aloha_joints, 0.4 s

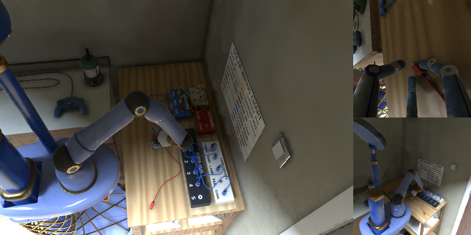R joints -23 56 -19 99 -122 -73 -162, 412 219 812, -46 57 -68, 42 -53 -73, 34, tips 0 -24 146, 21 13 147, -22 13 147. Torso joints 528. Base. Camera 350 -536 2098, 12 55 -83, 99 -15 4
[-0.405, 0.978, -0.323, 1.729, -2.123, -1.276, -2.827, 0.24, 0.000, -0.024, 0.146, 0.021, 0.013, 0.147, -0.022, 0.013, 0.147, 0.528, 0.000, 0.000, 0.000]

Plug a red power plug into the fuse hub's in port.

[-0.412, 1.014, -0.332, 1.716, -2.101, -1.272, -2.848, 0.09, 0.000, -0.014, 0.143, 0.008, 0.005, 0.142, -0.009, 0.006, 0.142, 0.528, 0.000, 0.000, 0.000]
